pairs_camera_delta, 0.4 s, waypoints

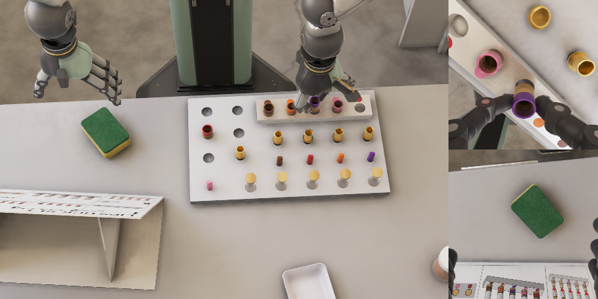R -280 -113 1391, 2 46 89, 100 -3 0, 126, tips 0 -75 145, 23 74 147, 0 74 147, -23 74 147. L 186 -100 1497, 6 43 90, -73 63 -25, 18, tips 0 19 144, 23 -85 142, 0 -16 146, -23 -84 142. Base. Camera 2255, -2 -46 -89

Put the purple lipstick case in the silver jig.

R: position x=+0 y=+0 z=+0 rotation rx=-0.1 ry=+0.0 rz=+0.0 | L: position x=+1 y=+2 z=+2 rotation rx=+0.0 ry=+0.0 rz=-0.1 grip=-15 thumb thumb_x=+0 thumb_y=-4 thumb_z=-1 index index_x=+0 index_y=+0 index_z=+0 middle middle_x=+0 middle_y=+6 middle_z=-2 ring ring_x=+0 ring_y=+0 ring_z=+0 | base forward=+0 left=+0 turn_left=+0.0
